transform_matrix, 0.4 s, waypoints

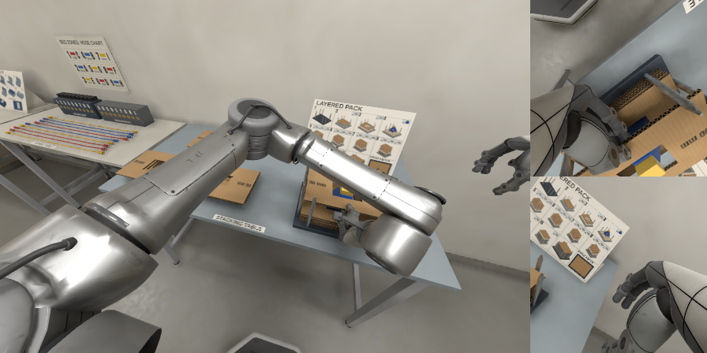R 581 -434 263, 8 1 -100, 99 -8 8, 56, tips 13 15 134, 26 87 135, 7 87 135, -11 43 71. L 512 -139 126, 98 -4 -19, 18 -5 98, 2, tips 16 -38 134, 25 -56 135, 6 -56 135, -11 -47 60. Base. Head 14 41. Camera 136 17 553, 73 19 -66, 25 -97 0
right matrix: 0.082 0.993 0.081 0.581 0.996 -0.083 0.011 -0.434 0.018 0.080 -0.997 0.263; gripper: 0.056; thumb: 0.013 0.015 0.134; index: 0.026 0.087 0.135; middle: 0.007 0.087 0.135; ring: -0.011 0.043 0.071
left matrix: 0.047 0.183 0.982 0.512 0.998 -0.052 -0.038 -0.139 0.044 0.982 -0.186 0.126; gripper: 0.002; thumb: 0.016 -0.038 0.134; index: 0.025 -0.056 0.135; middle: 0.006 -0.056 0.135; ring: -0.011 -0.047 0.060
base: 0.000 0.000 0.000
head: 0.250 0.721

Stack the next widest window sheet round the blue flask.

right matrix: 0.080 0.993 0.082 0.581 0.997 -0.082 0.015 -0.435 0.021 0.080 -0.997 0.263; index: 0.026 0.087 0.136; middle: 0.007 0.086 0.135; ring: -0.011 0.043 0.070
left matrix: 0.046 0.204 0.978 0.511 0.998 -0.053 -0.036 -0.139 0.045 0.977 -0.206 0.087; gripper: 0.000; thumb: 0.013 -0.061 0.125; index: 0.023 -0.049 0.132; middle: 0.006 -0.049 0.132
head: 0.248 0.722
